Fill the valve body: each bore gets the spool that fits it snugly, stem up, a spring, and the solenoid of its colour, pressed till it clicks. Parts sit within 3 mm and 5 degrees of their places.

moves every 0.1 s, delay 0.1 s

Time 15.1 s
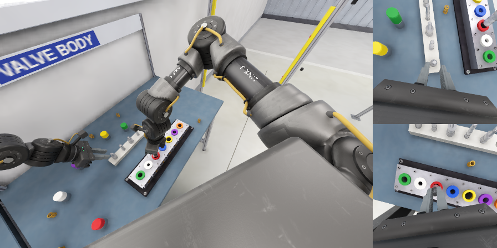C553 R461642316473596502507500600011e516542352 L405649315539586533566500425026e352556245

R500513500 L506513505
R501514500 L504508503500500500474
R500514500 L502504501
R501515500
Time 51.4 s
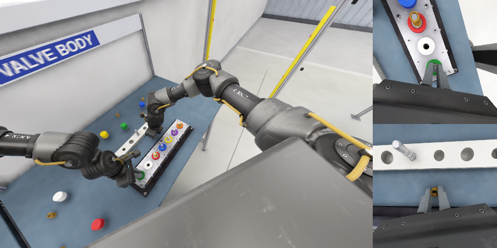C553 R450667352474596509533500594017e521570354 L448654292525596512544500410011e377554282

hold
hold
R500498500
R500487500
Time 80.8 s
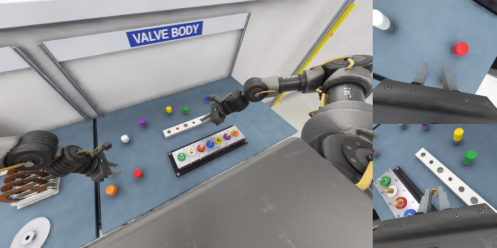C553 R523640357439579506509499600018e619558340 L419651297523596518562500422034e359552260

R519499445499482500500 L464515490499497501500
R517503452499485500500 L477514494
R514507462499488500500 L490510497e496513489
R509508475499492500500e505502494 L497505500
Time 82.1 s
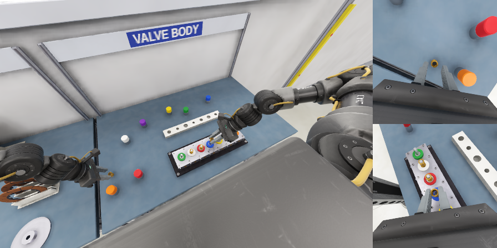C553 R531644332440579489482500598018e628560332 L407660294521596518565500424034e353559248

R500517500 L502512503
R501515499 L502508501
R501509499
hold
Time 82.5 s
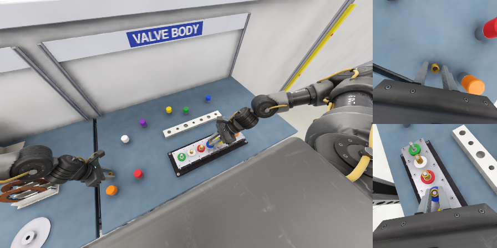C553 R531651332440579489482500598018e626563333 L408665295521596518565500424034e354563250

L500500500
L500500500500500500467
hold
hold
hold
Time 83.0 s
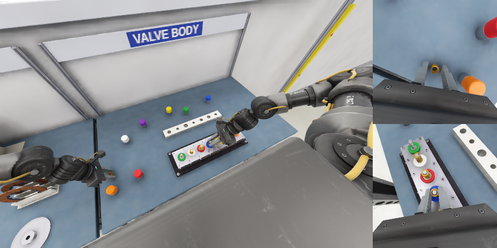C553 R531651332440579489482500598018e626563334 L408666295521596518565500424027e354564250

R500500500
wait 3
R500500500500500500515
hold
hold
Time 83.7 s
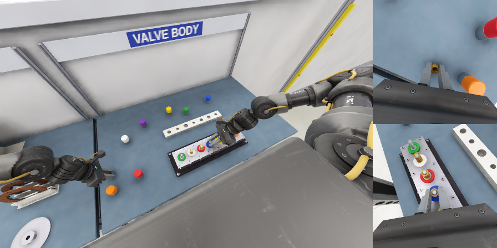C553 R531652332440579489482500598019e626563334 L408666295521596518565500424017e354564250

hold
R500494500
R500483500
R491475503500501499500 L500493500
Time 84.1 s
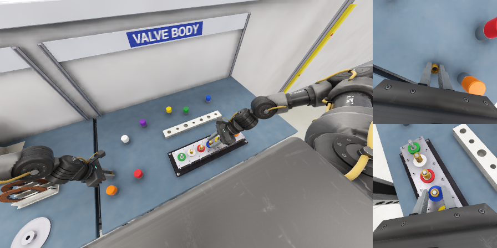C553 R531651332440579489482500598033e626563333 L408666295521596518565500424017e354564250

R476475509501503498500 L500481500
R460479516501505496518e464490535 L507472502
R450485520500507495500e448487545 L521470505
R446490522500507495500 L536474508
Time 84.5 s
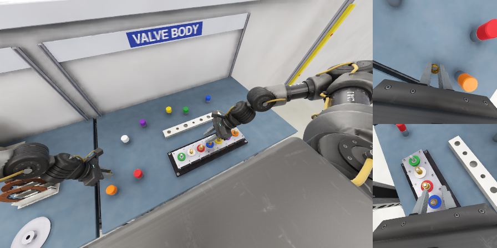C553 R523642336441581492485500599033e620560339 L409659296521596518565500424017e354560250

R446494522501508494500 L547478510
R447495522501508494500 L552482511
R447497521500509494500 L554484511e536488551
R446497521500509493500 L554486511
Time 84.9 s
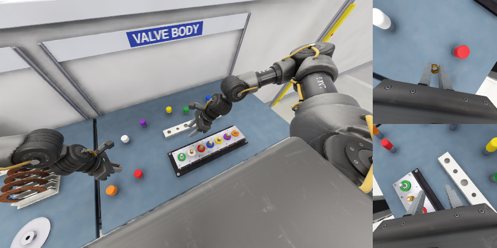C553 R502639344448585498496500600051e595555355 L426650299521596518565500424017e362555263

R447499521500509493500 L553488512500500500500
R446500521500509493500e426488511 L554489512
R447501521500510493500e428488505 L554490511
R447501521500509494500 L555490511
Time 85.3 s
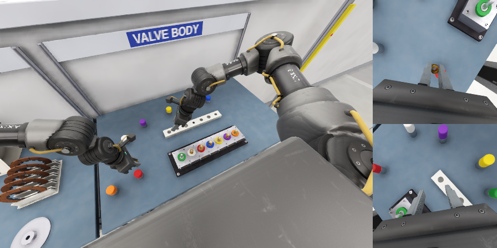C553 R477639353457590504510501600051e559549362 L450645305521596518565500424017e383550287

R447503521500509494500 L555492511
R447504521500509494500 L555492512
R447507521499509494500 L555494511e556495525
R448510521499508495500 L553495511e556496521
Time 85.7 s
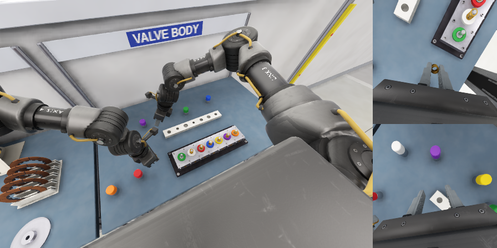C553 R459639361465593507521500598051e539549361 L469642309521596518565500424017e399548296

R450513520499507495500 L552497511e551497516
R458516517500506496500 L546501510
R470521512500504497500 L536505507
R483519508500503498500 L523507505
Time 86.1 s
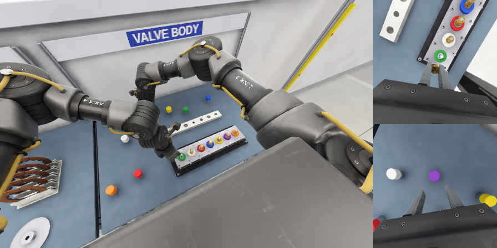C553 R439644368472596508531501595051e514553352 L489640313520596517565500424017e420547303

R493514503 L511507502
R499506502 L503505500
hold
hold
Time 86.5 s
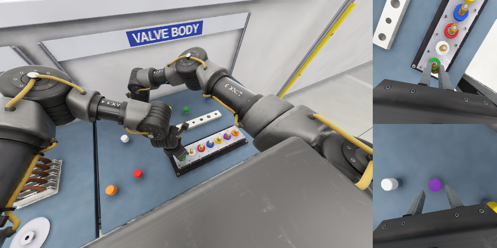C553 R434649370474596509533500594051e507558348 L495643315521596518565500424017e426550305

hold
R498510502 L501504500
R495519503 L501508500
R494523503 L501513500
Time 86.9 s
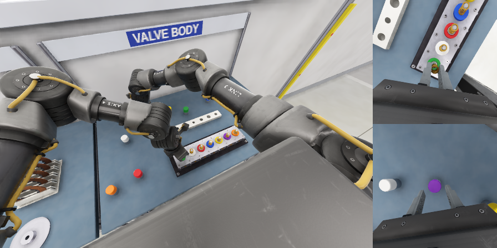C553 R434652370474596509533500594051e507559348 L495644315521596518565500424017e426550305

R494521503 L500515500
R495516502 L500516500
R497510501 L500514500
R499504501 L501509499
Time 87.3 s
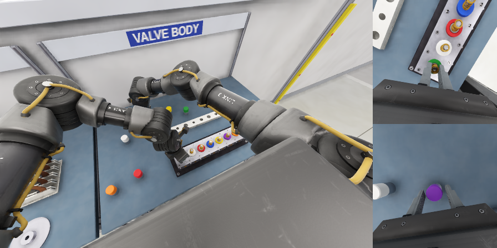C553 R432659371474596509533500594051e502566344 L495650315521596518565500424017e426555305

hold
L500501500
R500500499500500500460
R500500500500500500460
R500500500500500500460
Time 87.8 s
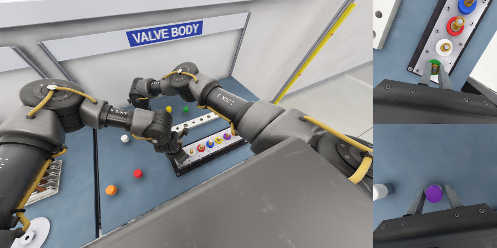C553 R432660372474596509533500594051e502567343 L495652315521596518565500424017e426557305

R500500500500500500461
hold
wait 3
L500499500500499500516
hold
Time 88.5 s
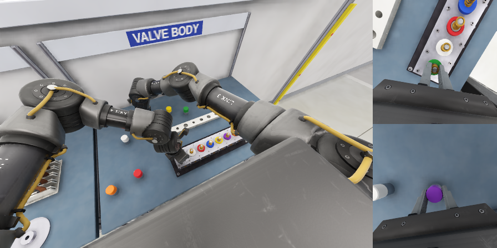C553 R432660372474596509533500594035e502567343 L495652315521596518565500424017e426557305

L500500500500500500500
L500500500
hold
hold
R500493500 L500494500
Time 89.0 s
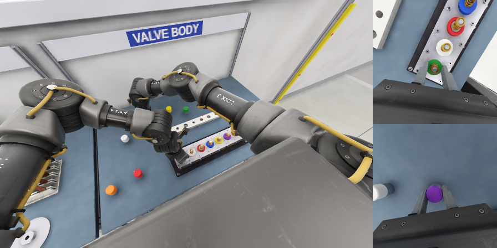C553 R432660372474596509533500594035e502567343 L495651315521596518565500424033e426557305

R500481500 L500483500
R509472498500499500500 L491475501500499500500
R525470494500498500500 L474473502500498500500
R541475490500498500500 L458477504501497499518
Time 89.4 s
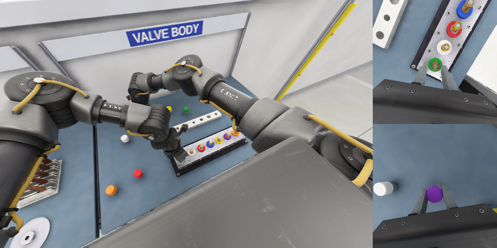C553 R434653371474596509532500595035e504562346 L493645315520596518566500425033e425552305

R550480489500497500500 L447483506501496499500
R553485488499497500500 L442488507501495499500e444486480
R556487488499497500500 L439491507500494499500
R557488487499497500500e556483515 L439492506501494499500
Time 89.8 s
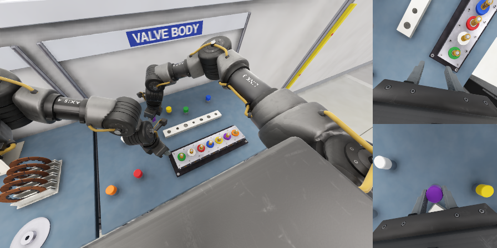C553 R453646367473596508529500596035e525554356 L472638317521596521570500429051e406546299

R558489486500496499500 L440494506501494499500
R557490486500496499500 L440495506501494499500
R556492487499496500500 L440496506501494499500
R557492488499496500500 L439496507501494499500
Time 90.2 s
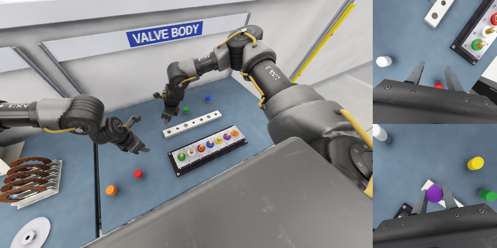C553 R475641362473596508524499597035e546548362 L448636320521595523576500435051e384544287

R557493488499496500500 L440496507501495500500
R558493487499496499500 L440496507501495500500e465498462
R558494487500496499500 L441497506501495499500e471497464
R557494487500496499500 L448498506501496499500
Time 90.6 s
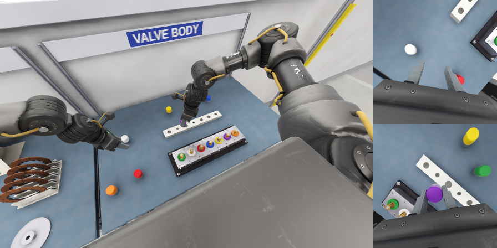C553 R498639358473596505519500598035e569546361 L424635322520594526580500440051e368545271

R557495486499496500500 L456499504501497500500
R557494487499497500500e559497479 L471498503501498500500
R558496487500497500500e560499474 L486499501
R557496488500496500500e557501470
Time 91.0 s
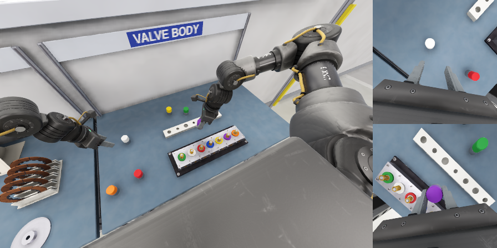C553 R521636353473596504514500599035e593545355 L409634324520594528582500443051e360544260

R557497487 L500500500
R556498487499497499500
R554500487500497499500
R548502489500497499500
